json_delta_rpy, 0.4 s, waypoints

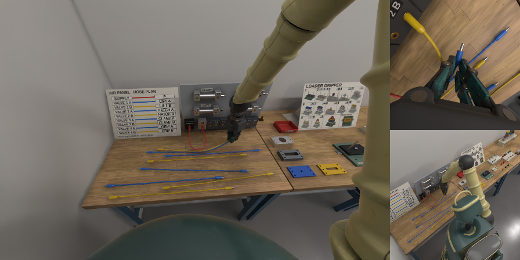R 652 -153 84, 6 -8 -100, -79 -62 0, 12. Head 6 43. Camera 132 7 610, 73 7 -68, 10 -100 0

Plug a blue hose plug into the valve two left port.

{"arm": {"position": {"x": 3.2, "y": 9.9, "z": 14.9}, "rotation": {"roll": 0.2, "pitch": 0.0, "yaw": 16.4}, "grip": 0.00}, "head": {"pan": -0.1, "tilt": -0.1}}
